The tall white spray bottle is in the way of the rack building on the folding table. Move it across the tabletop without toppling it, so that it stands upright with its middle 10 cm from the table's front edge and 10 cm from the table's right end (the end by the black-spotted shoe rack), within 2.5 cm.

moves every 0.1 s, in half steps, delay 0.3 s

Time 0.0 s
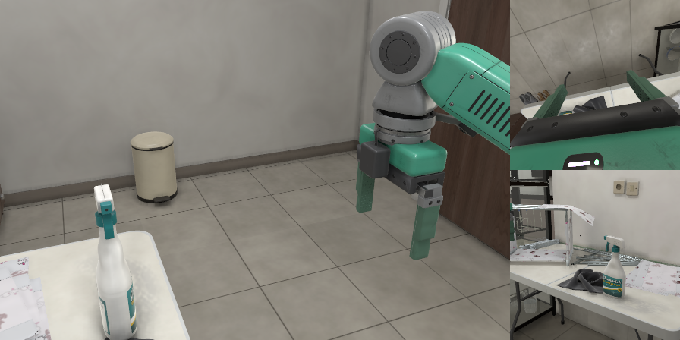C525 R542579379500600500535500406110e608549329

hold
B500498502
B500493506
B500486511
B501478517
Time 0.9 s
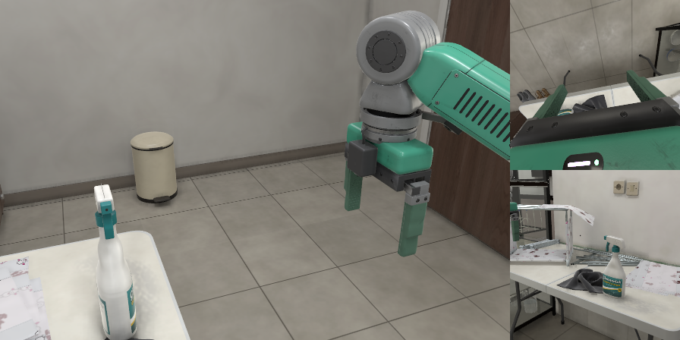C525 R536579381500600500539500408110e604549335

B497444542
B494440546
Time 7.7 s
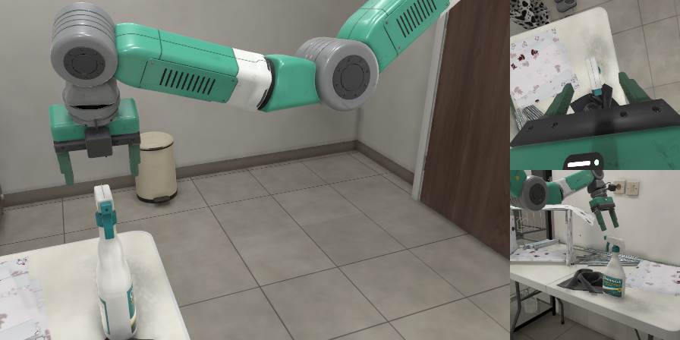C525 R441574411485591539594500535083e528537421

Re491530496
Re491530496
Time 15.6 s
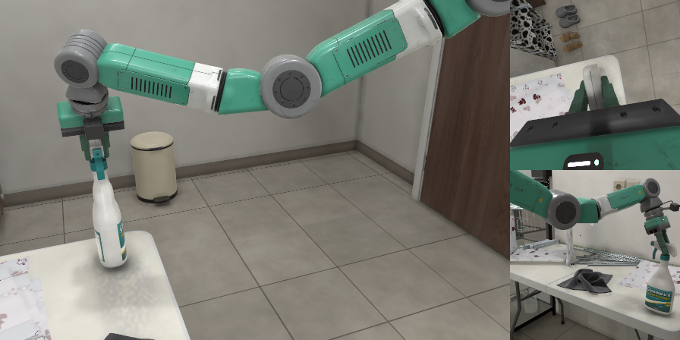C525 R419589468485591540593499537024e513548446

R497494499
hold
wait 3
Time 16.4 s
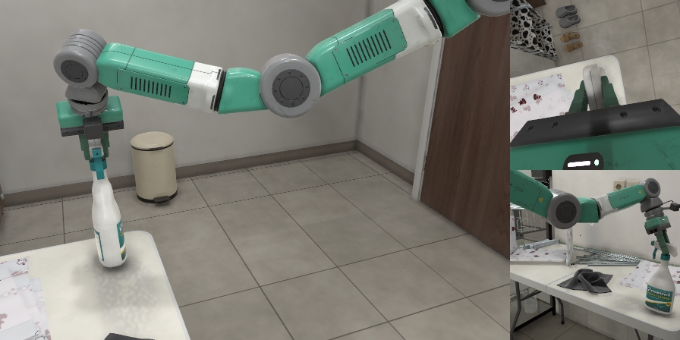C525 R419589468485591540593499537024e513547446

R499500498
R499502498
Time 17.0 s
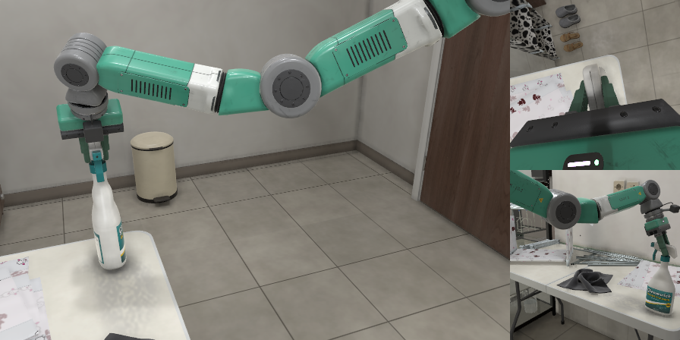C525 R418591468485591540593499537024e513548446

R499498498
hold
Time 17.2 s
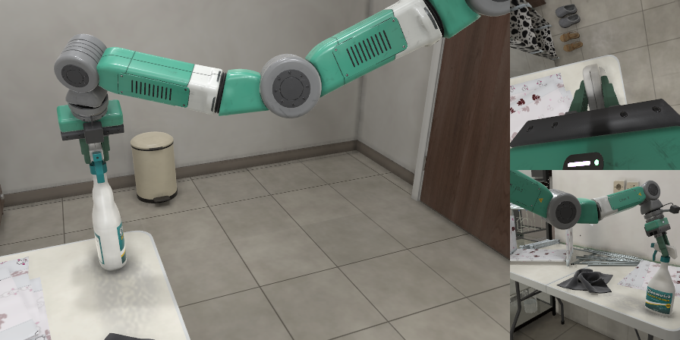C525 R418591468485591540593499537024e513548446

R500498500
hold
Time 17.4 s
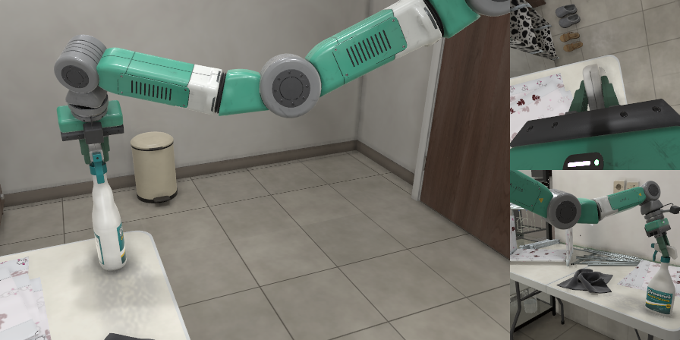C525 R418591468485591540593499537024e513547446

hold
R499496498
hold
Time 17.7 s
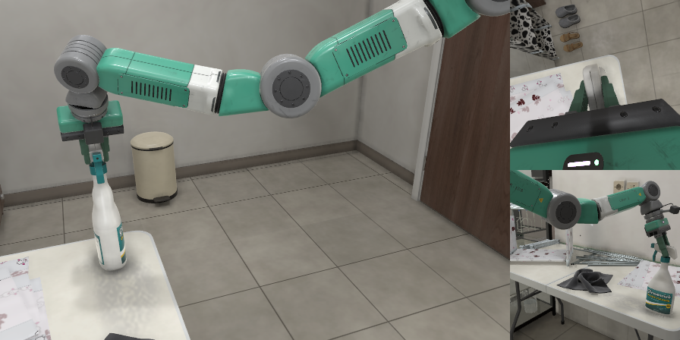C525 R418591468485591540593499537024e513548446

hold
hold
R500496500500500500500
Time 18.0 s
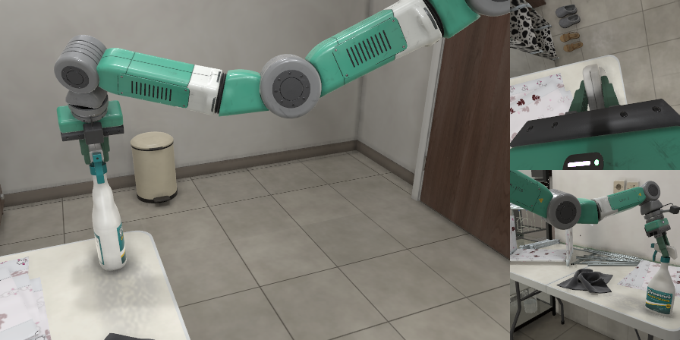C525 R418591468485590540593499537024e513548446

hold
hold
hold
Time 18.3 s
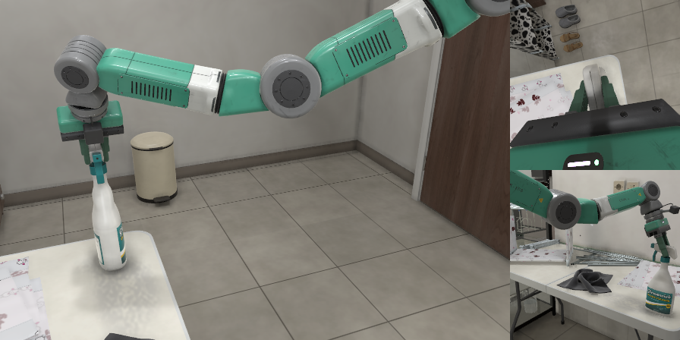C525 R418591468485590540593499537024e513548446

R498500501500500500515
R498502501500500500509
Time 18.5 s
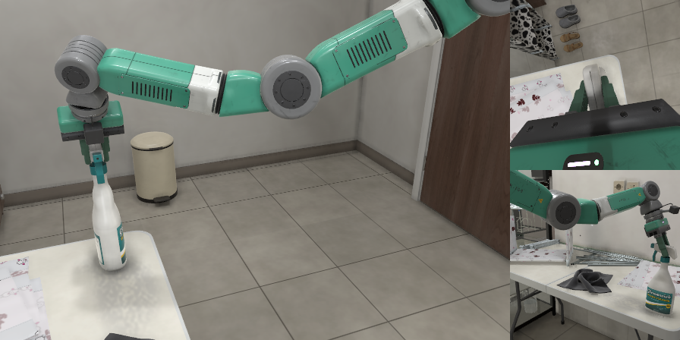C525 R419591468485590540593499537024e513548446

hold
R500504500
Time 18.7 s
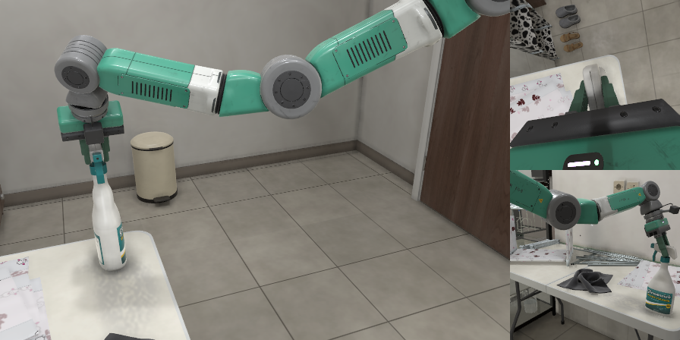C525 R418591468485590540593499537036e513548446

R500502500500500500511
hold
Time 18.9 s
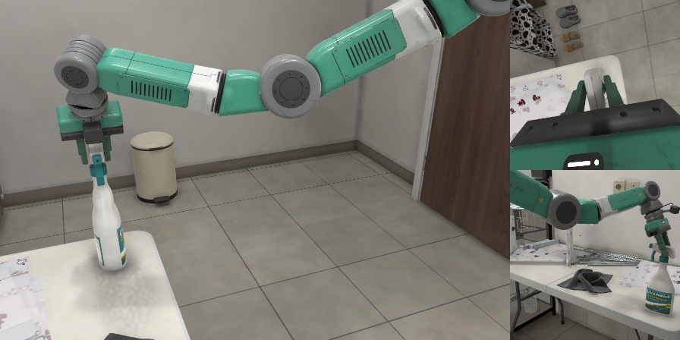C525 R418592468485590540593499537033e513548446

hold
hold
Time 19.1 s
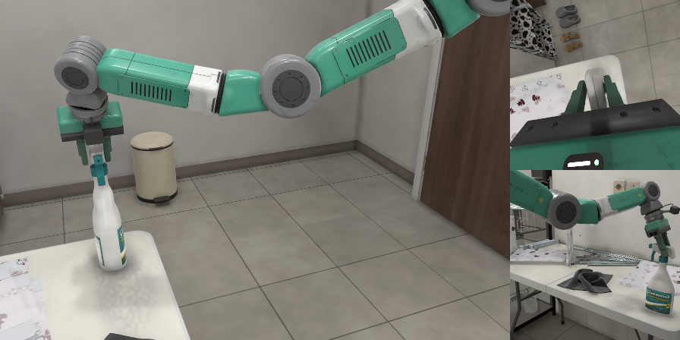C525 R418592468485590540593499537033e513548446

R500500500500500500522
hold
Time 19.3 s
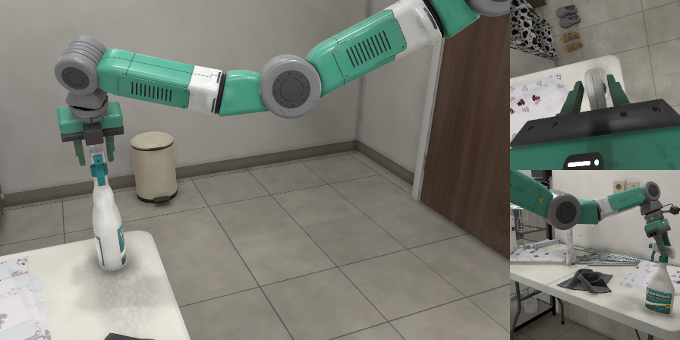C525 R418592468485590540593499537044e513548446

hold
hold
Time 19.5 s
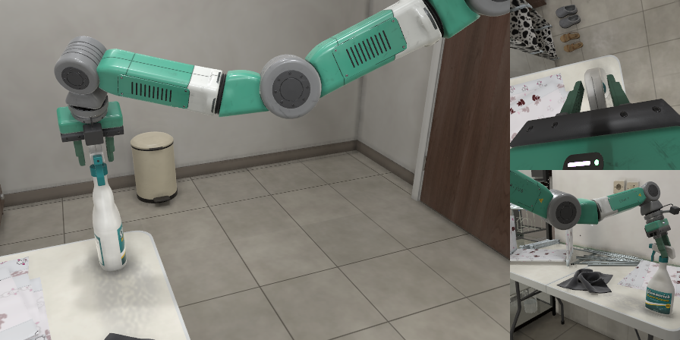C525 R418592468485590540593499537065e513548446

R500498500500500500540
R502492496500500500540
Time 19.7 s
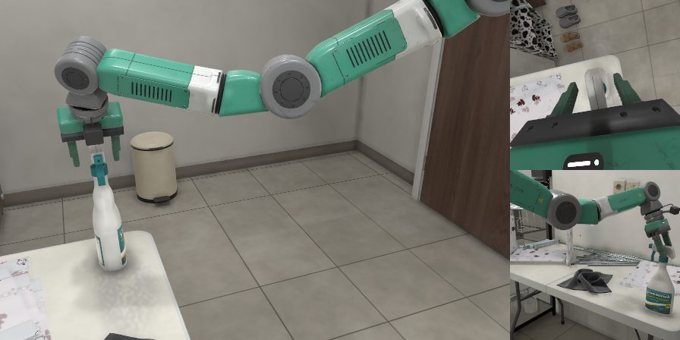C525 R418592468485590540593499537066e513548446

R503484493500500500523
R505476492
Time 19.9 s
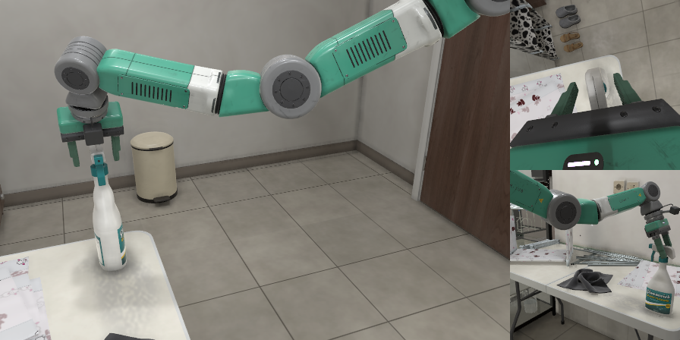C525 R418592468485590540593499537076e513548446

R504470491
R504466488
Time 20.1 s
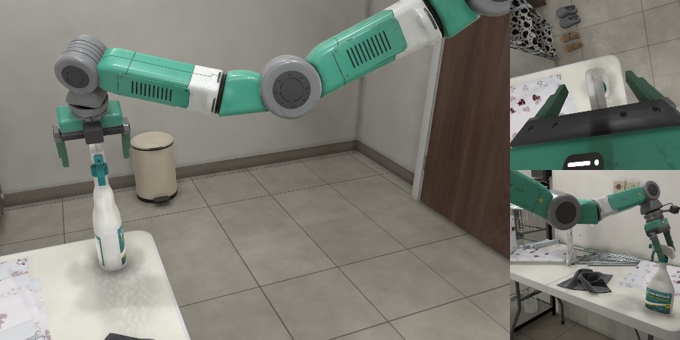C525 R419591468485590540593499537106e513548446

R505464485500502500500
R505462482
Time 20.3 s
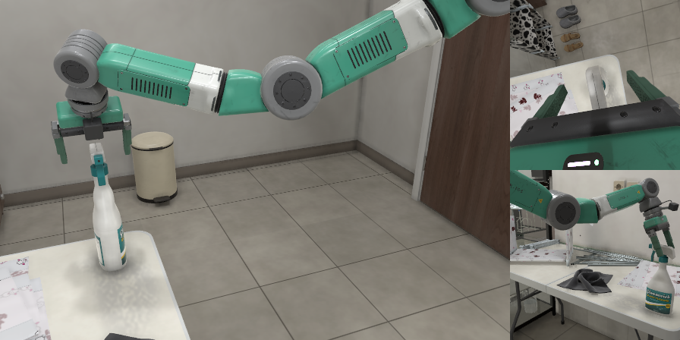C525 R419588467485590540593499537110e513548445

R505462482
R507464481
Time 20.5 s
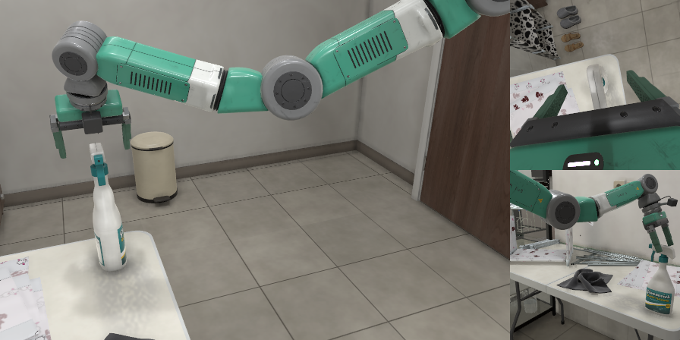C525 R419585465485590540593499537110e513548445

R511466484498500501500
R515466483
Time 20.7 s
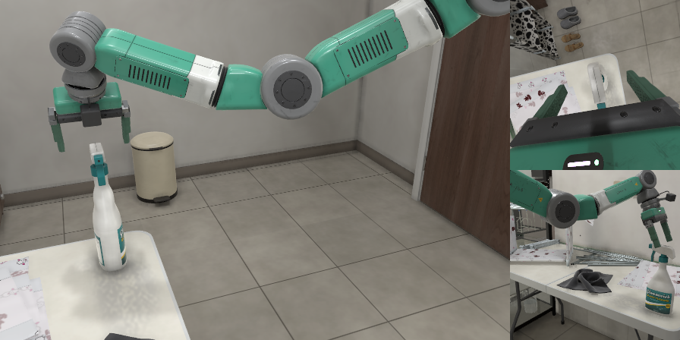C525 R420580464485590540593500536110e513547444

R520468487
R525472487
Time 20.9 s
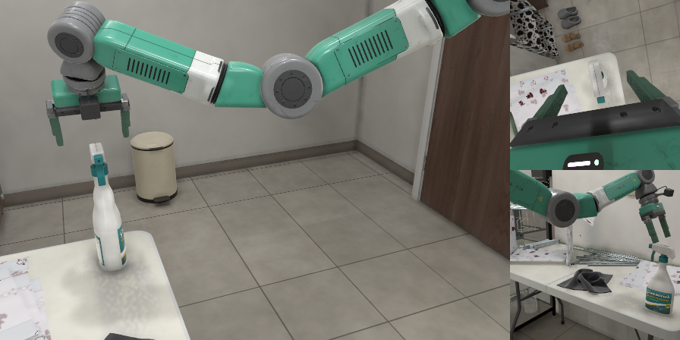C525 R421577462485590540593500536110e513547443

R530474488
R534476490
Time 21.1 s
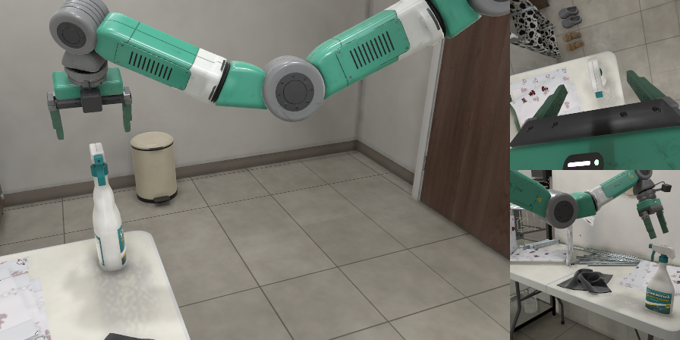C525 R423573460484591539593501536110e514548442

R535480492
R533482493
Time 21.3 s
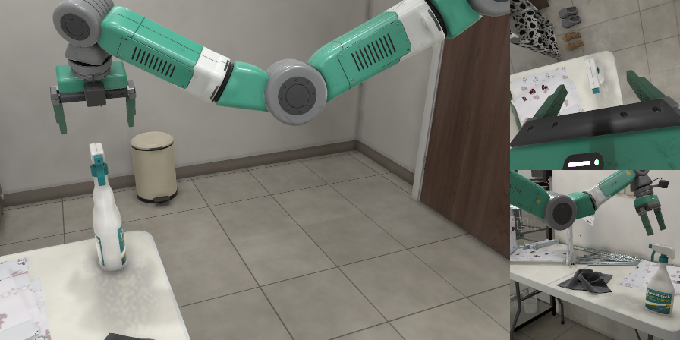C525 R425570459484591539593501536110e514549441

R531486492
R527488495e512512481
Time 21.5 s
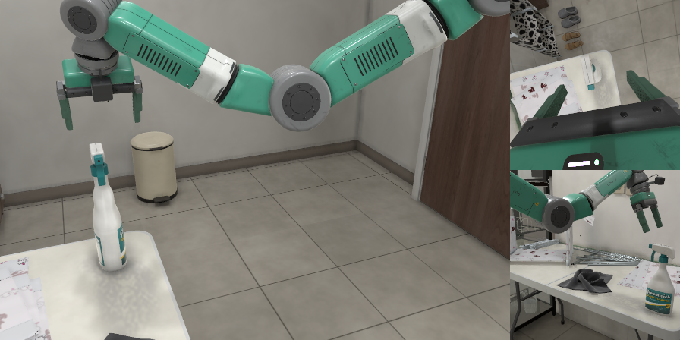C525 R430567458484591539593501536110e517553440

R521492496e509506473
R512496497e506502480
